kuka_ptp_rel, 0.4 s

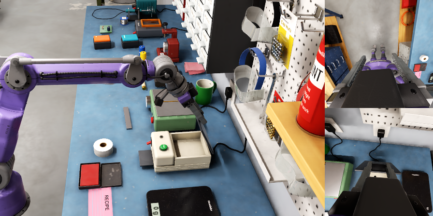R joints 86 23 93 5 54 5, 31 -864 196, 0 -58 -82, -100 0 0, 40. L joints -34 23 30 -4 84 35, 347 -42 406, 0 0 -100, 0 -100 0, 80. Torso joints 288. Camera -894 -584 932, 79 -12 -59, -13 -99 3

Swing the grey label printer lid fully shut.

R: PTP_REL {A1 -0.75, A2 -7.97, A3 7.60, A4 -0.53, A5 -0.09, A6 0.91}
R: GRIP(38.0)
L: PTP_REL {A1 0.08, A2 -0.33, A3 0.26, A4 0.03, A5 -0.02, A6 -0.08}
